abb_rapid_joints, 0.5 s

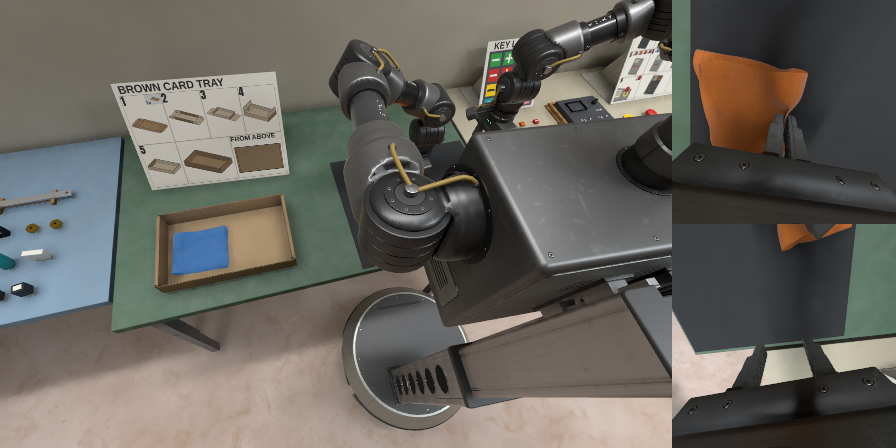R joints 101 22 -122 114 -60 -1 78, 458 -173 912, 0 0 -100, 98 18 0, 50. L joints 83 -1 -118 89 -62 -8 100, 458 24 797, 3 0 -100, -98 -19 -3, 5. Torso joints 774. Base. Camera -106 390 1606, 47 -12 -88, -17 -98 4
T_ROB_R: MoveAbsJ [101.2,21.5,-122.1,113.6,-60.3,-1.0,78.3], vmax, fine, tool0;
T_ROB_R: g_MoveTo 50.5;
T_ROB_L: MoveAbsJ [82.5,-0.8,-118.3,88.6,-61.9,-8.4,100.5], vmax, fine, tool0;
T_ROB_L: g_MoveTo 5.0;
Set_torso [773.7];
Set_base [0.0,0.0,0.0];

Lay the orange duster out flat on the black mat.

T_ROB_R: MoveAbsJ [101.2,21.5,-122.1,113.5,-60.3,-0.9,78.2], vmax, fine, tool0;
T_ROB_L: MoveAbsJ [87.1,1.0,-115.1,95.1,-65.5,-7.8,104.2], vmax, fine, tool0;
T_ROB_L: g_MoveTo 0.0;
Set_base [-0.1,0.0,0.0];
